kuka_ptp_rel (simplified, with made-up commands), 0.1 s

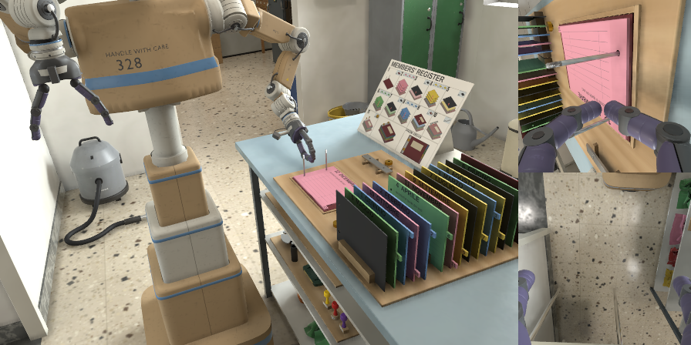R joints 126 7 -126 61 -84 45 44, 469 -217 393, 0 0 -100, 0 100 0, 126, tips 0 -74 146, 0 74 147. L joints -40 62 -43 110 52 -11 46, 246 436 58, 84 4 -54, -54 2 -84, 1, tips 0 8 144, 0 -10 146. Torso joints 652. Base. Camera 1411 -98 679, -85 25 -46, 33 94 -10

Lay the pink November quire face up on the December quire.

R: PTP_REL {A1 0.01, A2 0.04, A3 0.04, A4 0.06, A5 -0.01, A6 -0.03, A7 0.03}
L: PTP_REL {A1 -2.68, A2 2.57, A3 0.28, A4 2.99, A5 3.03, A6 0.32, A7 -2.72}
L: GRIP(6.3)
